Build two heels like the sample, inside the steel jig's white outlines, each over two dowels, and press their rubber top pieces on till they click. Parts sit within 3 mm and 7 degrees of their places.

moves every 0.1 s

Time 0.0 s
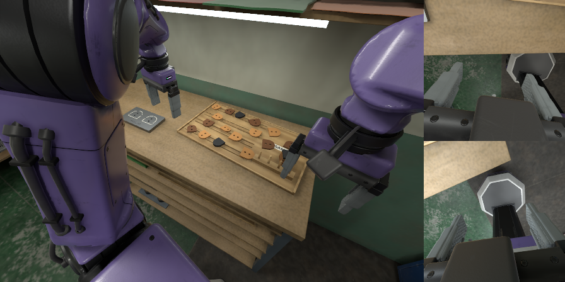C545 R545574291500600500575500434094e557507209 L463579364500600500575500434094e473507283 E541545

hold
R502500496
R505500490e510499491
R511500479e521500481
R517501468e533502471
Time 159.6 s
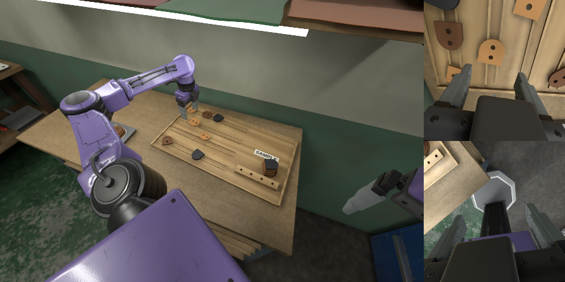C551 R562572263500600500565500424094e572509180 L474634397500600500443500418067e417577337 E550551

hold
hold
hold
hold
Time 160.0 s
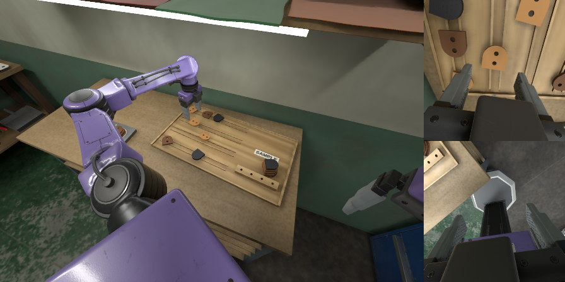C551 R562572263500600500565500424094e572509180 L477634398500600500441501419067e418577338 E550551

L500507500500500500495
L500515500
L500527500
L500533500
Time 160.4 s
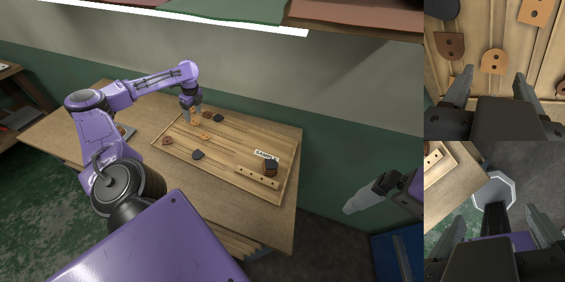C551 R562572263500600500565500424094e572509180 L477639398500600500441500419062e418577338 E550551

L500531500
L500524500500500500500
L500514499
hold
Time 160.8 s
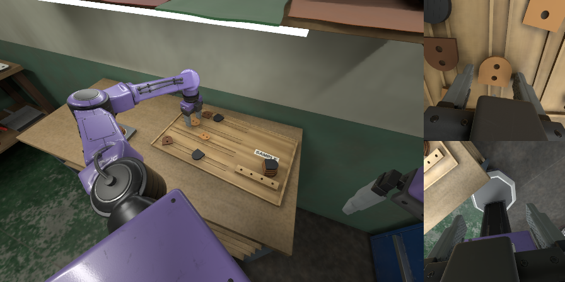C551 R562572263500600500565500424094e572509180 L477647398500600500441500419062e419577339 E550551

hold
L500500500500500500460
L500500500500500500460
L500500500500500500460
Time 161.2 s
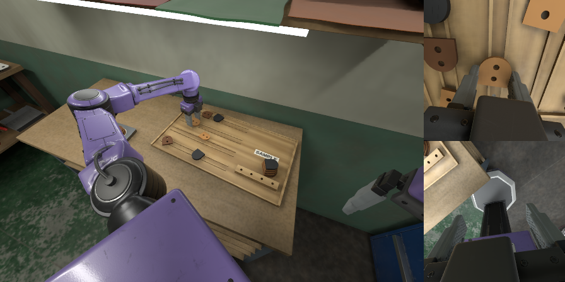C551 R562572263500600500565500424094e572509180 L477647398500600500441500419047e419577339 E550551

L500500500500500500490
L500500500500500500490
L500500500500500500490
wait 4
L500491500
L501481500
L501464500
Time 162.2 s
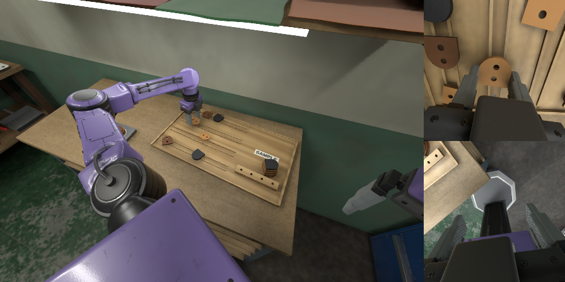C551 R562572263500600500565500424094e572509180 L477644398500600500441500419046e419577339 E550551

L499454500500499500500
L487456497500497500500
L471465494500492500500
L448479488500484500500
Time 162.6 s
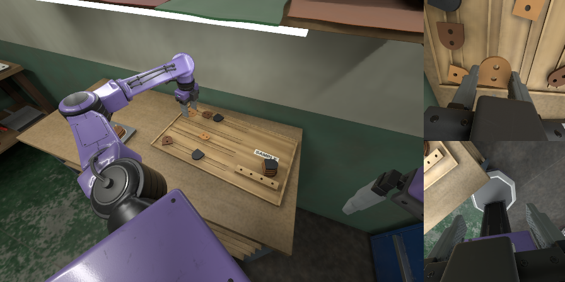C551 R562572263500600500565500424094e572509180 L472631397501600501445501416046e415578336 E550551

L429488483499475500500
L415495479499465500500
L410497477499456501500
L408499476500446501500
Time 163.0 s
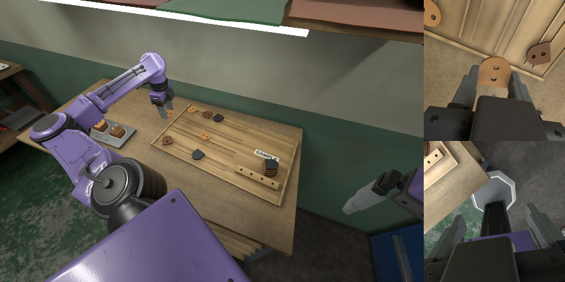C551 R562572263500600500565500424094e573509180 L446629391501600501481501402046e403583322 E550551

L408500476500440501500
L411500477500437501500
L415500478499436501500
L424500480499440501500
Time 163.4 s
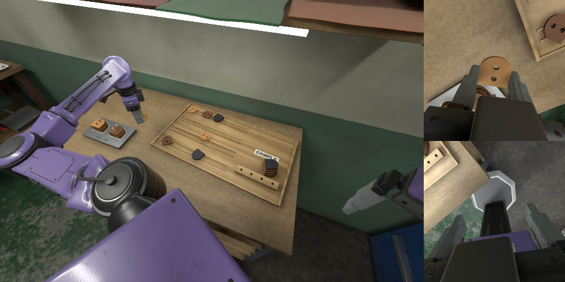C551 R562572263500600500565500424094e572509180 L419629383500600501547501412046e395584305 E550551

L432500483499445501500
L442501485500454501500
L450503487500461501500e495494480
L459506489500470501500e497499487
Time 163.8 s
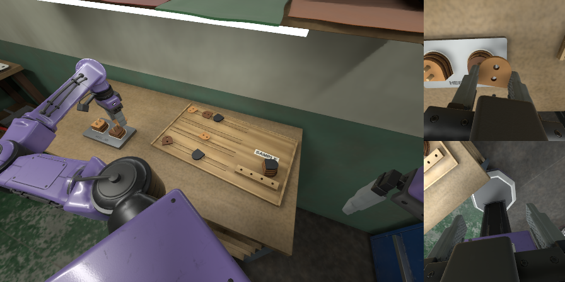C551 R562572263500600500565500424094e572509180 L400629379499600500585501447046e392580296 E550551

L468508492500478501500
L479510495500486501500
L489510497
hold
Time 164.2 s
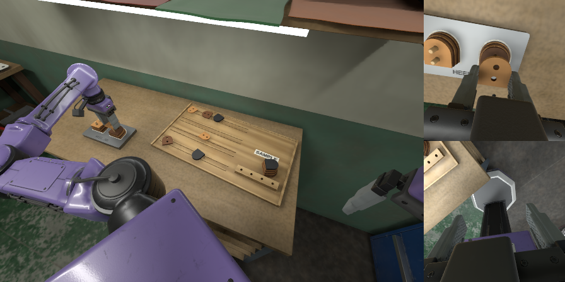C551 R562572263500600500565500424094e572509180 L393632377498600500592502461046e392581294 E550551

L499504499
hold
hold
hold
L500502500500500499500
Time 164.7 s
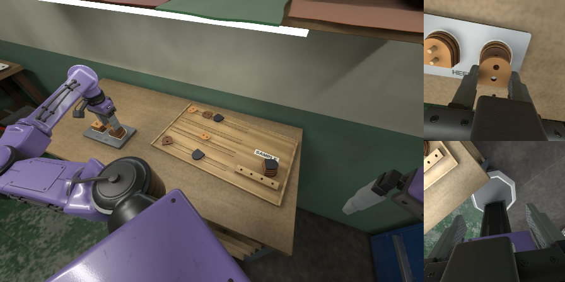C551 R562572263500600500565500424094e572509180 L393633377498600500592502462046e392581293 E550551

L500504500
L500505500
L500505500
L500505500
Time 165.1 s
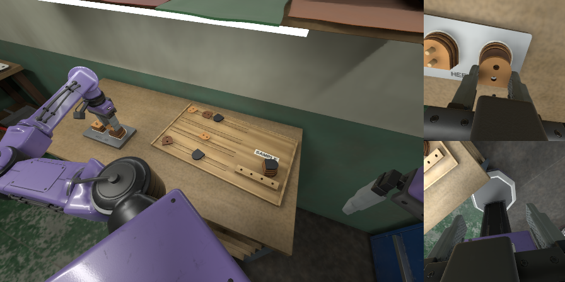C551 R562572263500600500565500424094e572509180 L393635377499600500592501462046e392582293 E550551

L500505500
L500505500
L500505500
hold
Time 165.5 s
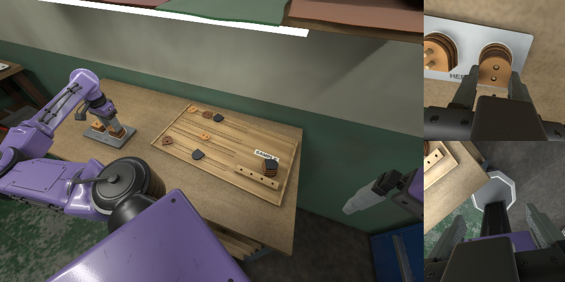C551 R562572263500600500565500424094e572509180 L393636377499600500592501462046e392582293 E550551

hold
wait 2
L501505500
L501510500500499500500
L501512499
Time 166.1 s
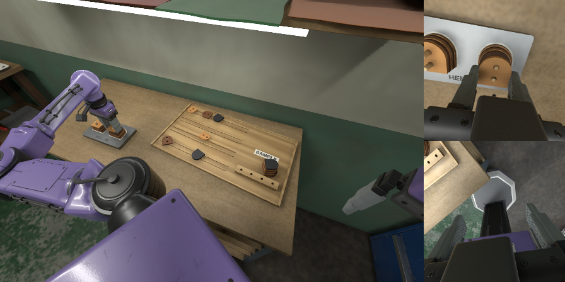C551 R562572263500600500565500424094e572509180 L393638377499600500592501462046e392583294 E550551

L500510499500499500514
L500506499500499500513
hold
hold
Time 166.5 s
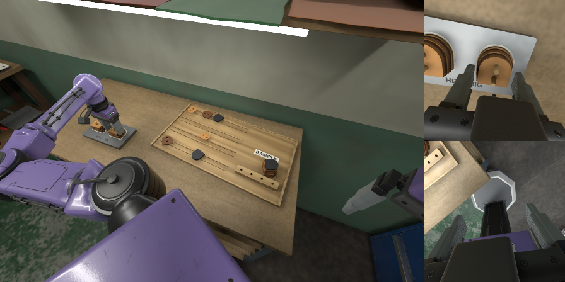C551 R562572263500600500565500424094e572509180 L393641377499600500593501463059e392583293 E550551

hold
hold
L500492500e500501499
L501483500
L507475499500498500500
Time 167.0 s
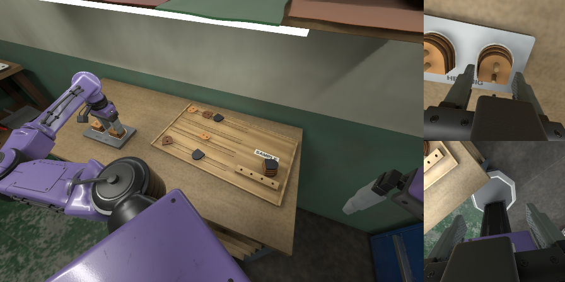C551 R562572263500600500565500424094e572509180 L393638377499600500593501463059e392583293 E550551

L517473496500496500500
L538479493500490500500
L559487489500484499500e499484498
L576493486500478499500
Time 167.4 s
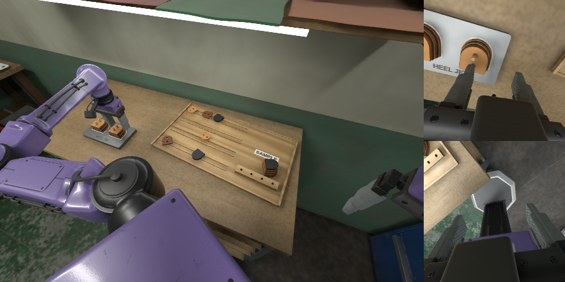C551 R562572263500600500565500424094e572509180 L405631375499600500597501474059e391578292 E550551

L585496484500473499500
L589500483500471499500
L590503482500471499500e505482522
L581507484500475499500
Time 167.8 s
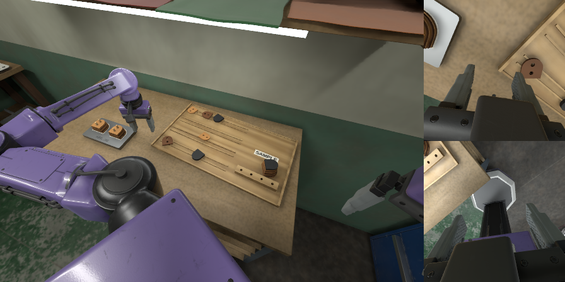C551 R562572263500600500565500424094e572509180 L433632370499600500600501505059e392572296 E550551

L568509487500480499500
L549509492500487498500
L533508495500492498500
L518504497
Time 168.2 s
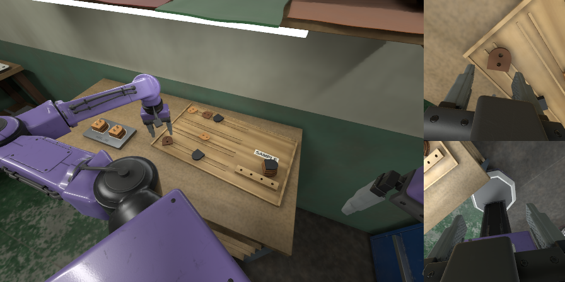C551 R562572263500600500565500424094e572509180 L449634367500600500598500520059e394570303 E550551

hold
hold
L501500500500500500500
hold
hold
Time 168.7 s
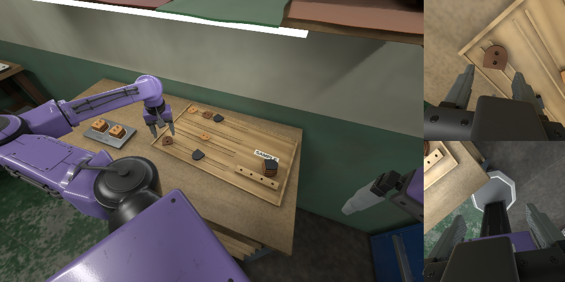C551 R562572263500600500565500424094e572509180 L450635367500600500598500521059e394570305 E550551

L500508501
L500516502
L501528502
L501533502
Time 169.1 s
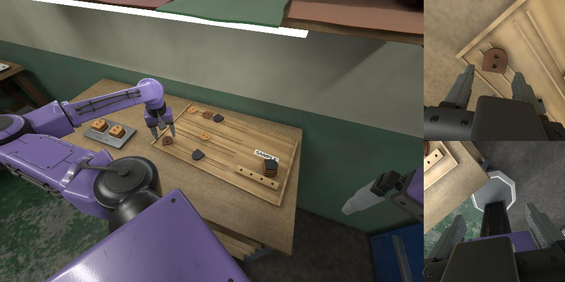C551 R562572263500600500565500424094e572509180 L450639367500600500598500521059e395570306 E550551

L501531501
L501523501
L500513500
hold
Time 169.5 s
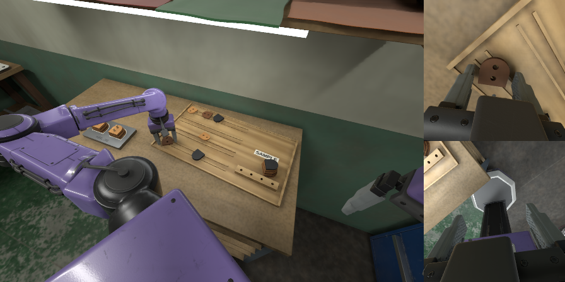C551 R562572263500600500565500424094e572509180 L451647368500600500598500521059e395572308 E550551

hold
L500500500500500500460
L500500500500500500460
L500500500500500500460
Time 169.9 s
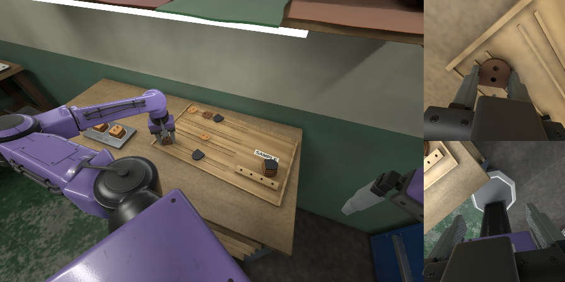C551 R562572263500600500565500424094e572509180 L451648368500600500598500521044e395572308 E550551

L500500500500500500490
L500500500500500500490
L500500500500500500490
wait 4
L501491500
L501481500
L500466501
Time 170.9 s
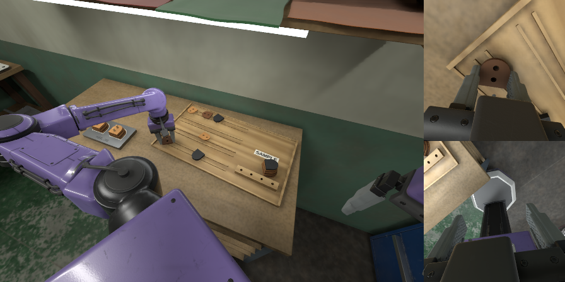C551 R562572263500600500565500424094e572509180 L451646368500600500598500521043e395571307 E550551

L498456501
L488458503500503500500
L474467506500506500500e495499484
L451480512499512500500e493506479
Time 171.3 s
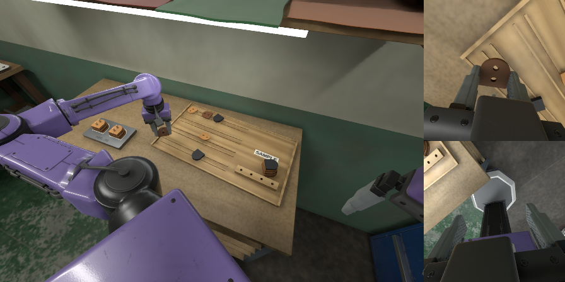C551 R562572263500600500565500424094e572509180 L448633369500600500598500518043e394569304 E550551

L432489517499517500500e493513478
L418495520500521501500
L412499520500523501500
L411501520501523501500
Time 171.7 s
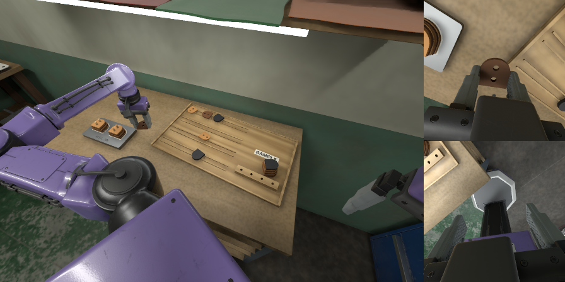C551 R562572263500600500565500424094e573509180 L425630374501600500600499498043e392573297 E550551

L412502519500522501500e499517495
L416501518500519501500e501517503
L421500518500516501500e503516510
L429499517500513501500e504511516
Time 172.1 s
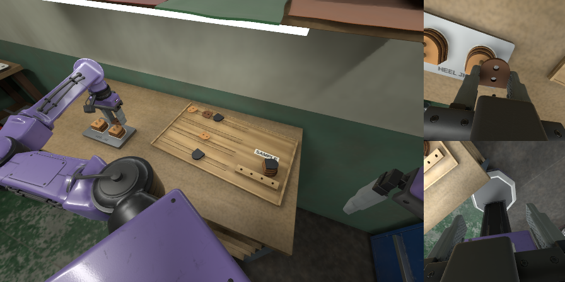C551 R562571263500600500565500424094e572509180 L397629380501600500597499475043e392578297 E550551

L437500516501510501500e505508520
L446501513501507501500e506508518
L454502511501505502500
L463505508501504502500
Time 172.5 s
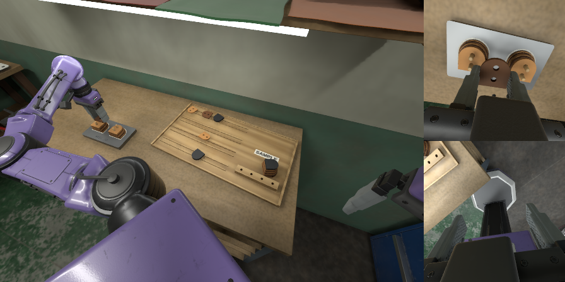C551 R562572263500600500565500424094e572509180 L378630385501600500594499466043e394581303 E550551

L471509506
L481510505
L489509503
L495506502
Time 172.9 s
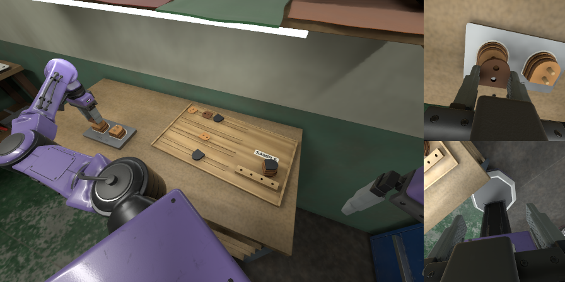C551 R562572263500600500565500424094e573509180 L371633386500600500593500464043e395583306 E550551

L498503501500500500500
hold
hold
hold
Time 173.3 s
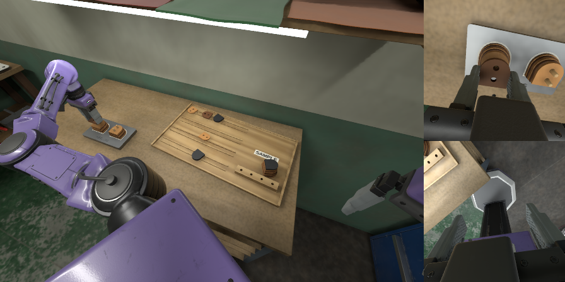C551 R562572263500600500565500424094e572509180 L370634387500600500593500464043e395583307 E550551

L500502499
L500504499
L500505499
L500504499500501499500
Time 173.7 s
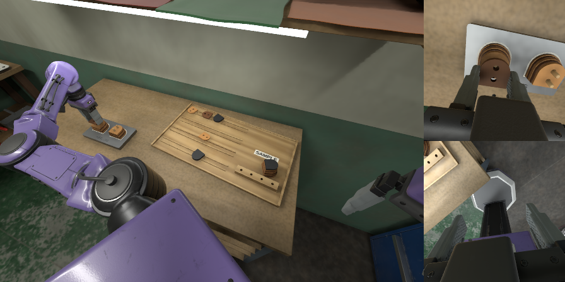C551 R562572263500600500565500424094e572509180 L370636387500600500593500464043e395583307 E550551

L500503500
L500503500
L500504500500500500500
L500504500
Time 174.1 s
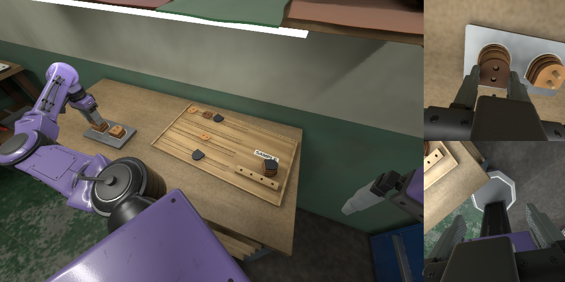C551 R562572263500600500565500424094e573509180 L370637387501600500593500463043e396584307 E550551

L500503500
hold
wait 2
L500503500
L499505500
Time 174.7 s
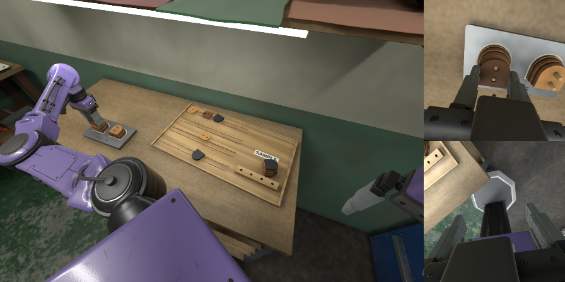C551 R562572263500600500565500424094e572509180 L370637387500600500593500463043e396584307 E550551

L499507499
L499507499500501500514
L500505499500501500513
hold
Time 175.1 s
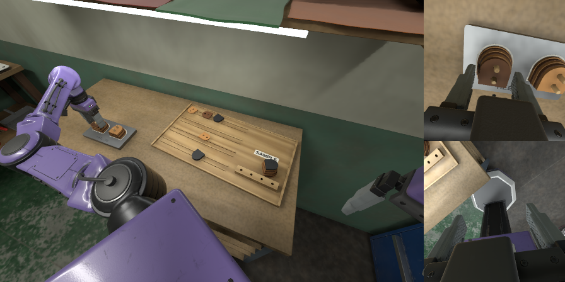C551 R562572263500600500565500424094e573509180 L370640386500600500593500463057e396585307 E550551

hold
hold
hold
L500492500
L502484500
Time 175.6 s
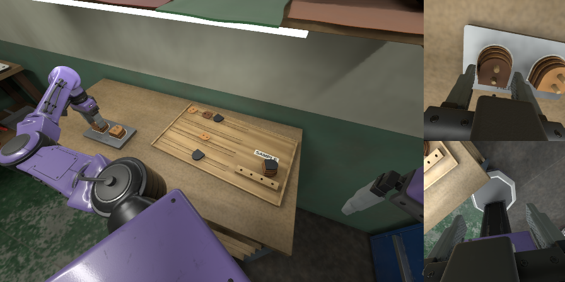C551 R562572263500600500565500424094e573509180 L370639386500600500593500462056e396585307 E550551

L510478501500498500500e498494499
L521477503500495500508e498493497
L540482508500489500500e499494498
L559488512500484500500
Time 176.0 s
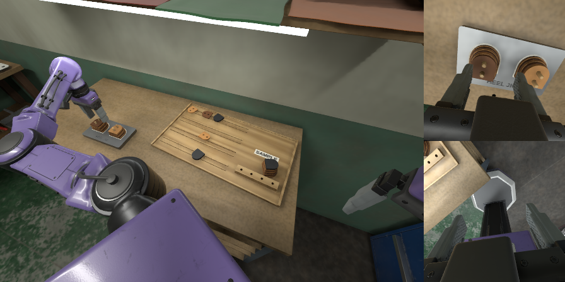C551 R562572263500600500565500424094e572510180 L377632388500600500595500469064e395582306 E550551

L574494515500478500500
L583498515500474500500
L586499514500471500500
L587500513500469499500e508488522
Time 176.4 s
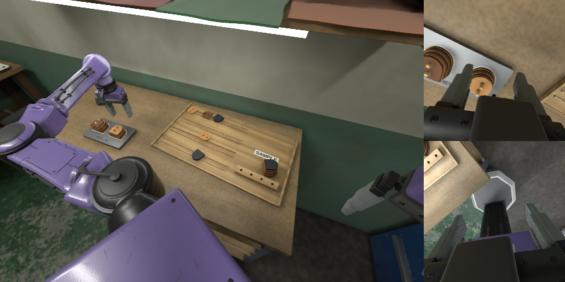C551 R562572263500600500565500424094e572509180 L403631393499600501600501497064e396578308 E550551

L586501513500468499500
L586502514500467499500
L586502515500466499500
L587502516500465499500
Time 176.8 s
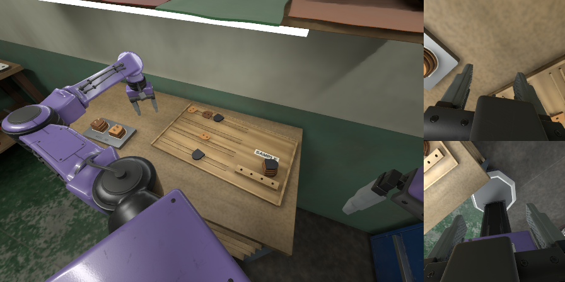C551 R562572263500600500565500424094e572509180 L431631398499600500594500533064e400574317 E550551

L586501515500465499500
L586500514500466499500
L586499516500467499500
L586499518500468500500
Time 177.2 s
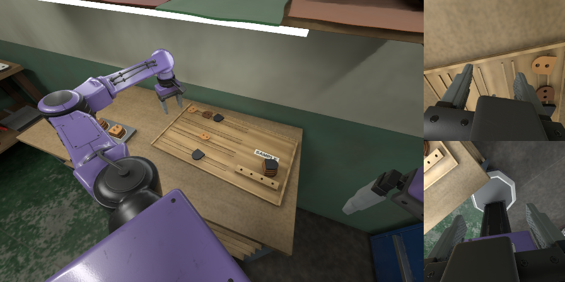C551 R562572263500600500565500424094e572509180 L458631403500600500575500566064e410573331 E550551

L587501519500470500500
L585503517500473500500
L576505514501477500500
L563506511501482500500
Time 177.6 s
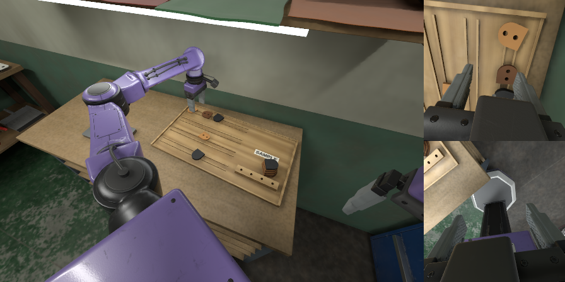C551 R562572263500600500565500424094e572509180 L484632408499600499553501585064e427576344 E550551

L545506507501488499500
L528506505501493499500
L514504503
hold
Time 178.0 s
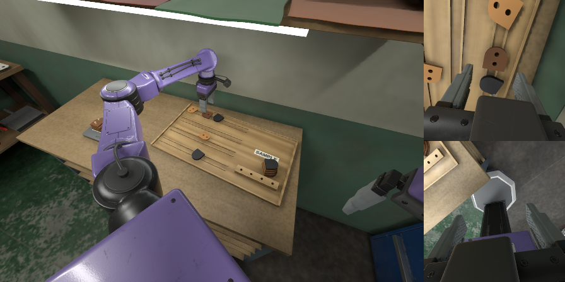C551 R562572263500600500565500424094e572509180 L494634410500600499545501589064e436577349 E550551

hold
hold
hold
L499507500500500500495
L499515500500501500500
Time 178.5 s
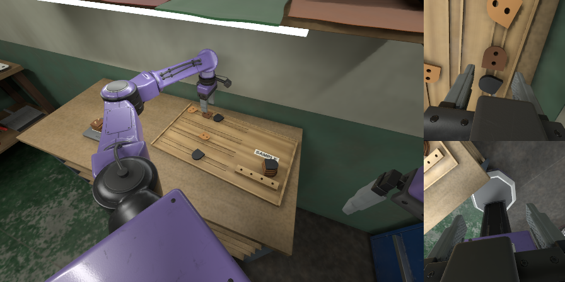C551 R562572263500600500565500424094e572509180 L494635410500600500545500589059e436577349 E550551

L499528500500502500500
L500534500500503500500
L500533500
L500525500
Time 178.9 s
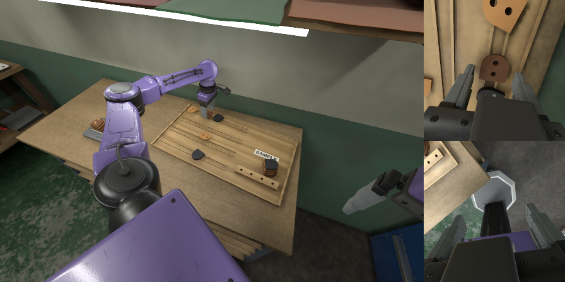C551 R562572263500600500565500424094e572509180 L494645410500600500548500588059e437579349 E550551

L500514500
hold
hold
L500500500500500500460
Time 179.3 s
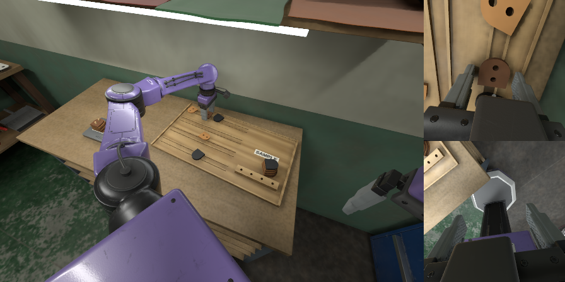C551 R562572263500600500565500424094e572509180 L494648410500600500548500588059e437580349 E550551

L500500500500500500460
L500500500500500500460
L500500500500500500490
L500500499500500500490
L500500499500500500490
hold
L500500500
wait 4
L500492500
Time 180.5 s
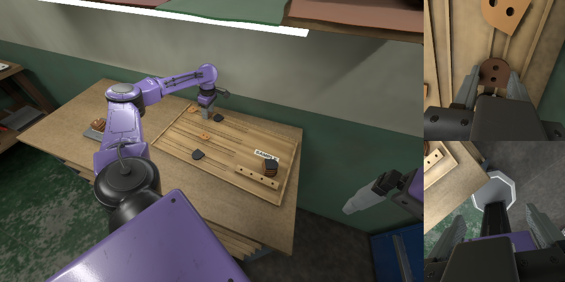C551 R562572263500600500565500424094e572509180 L494648410500600500548500588044e437580349 E550551

L500482500
L500466500
L498456499500501500500
L489457496500505500500
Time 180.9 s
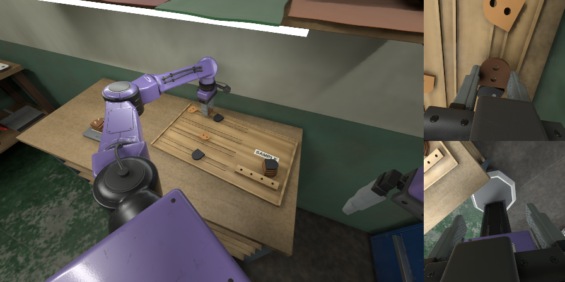C551 R562572263500600500565500424094e572509180 L494639410500600500548500588044e436578349 E550551

L477465492500510500500
L457478485500520501500
L438487480499530501500
L424496476499539501500
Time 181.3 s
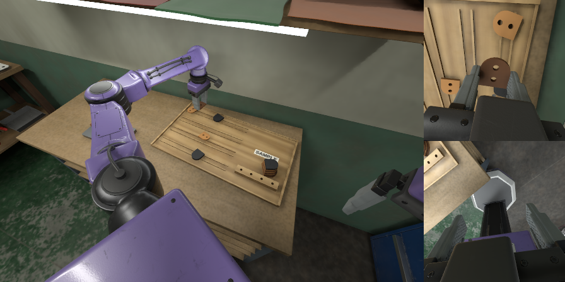C551 R562572263500600500565500424094e572509180 L483630407500600501563500578044e426575344 E550551

Re499500500 L418500474499544500500e443493456
L415501472499546500500
L414500472499546501500
L415499472499545501500
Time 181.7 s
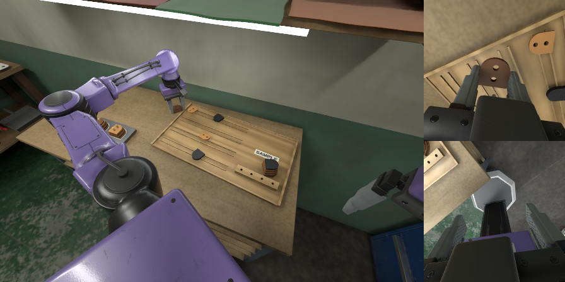C551 R562572263500600500565500424094e572509180 L457630398500600501592500539043e408573329 E550551

L416500472499543501500
L416500472499539501500
L417501472500535501500
L421501474500530501500
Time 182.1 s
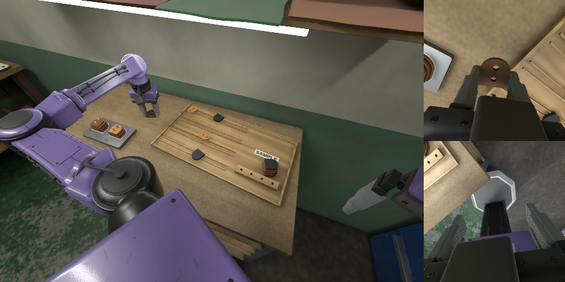C551 R562572263500600500565500424094e572509180 L430629389500600501600500495043e397574312 E550551

L426502475500525501500e484512456
L434502478500520501500e489514465
L441502481500515501500e492513470
L448503484499511501500e495511477
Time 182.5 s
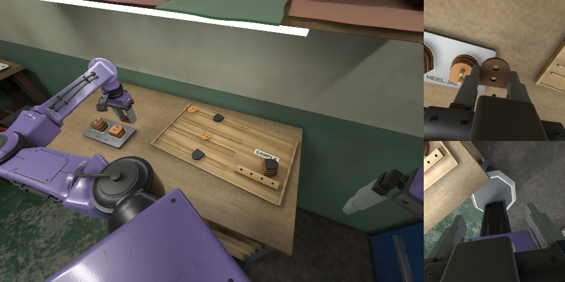C551 R562571263500600500565500424094e572509180 L408630382499600501595501470044e393578299 E550551

L456504487499509500500e497510483
L464506489499506500500
L473508491500505500500
L483509493
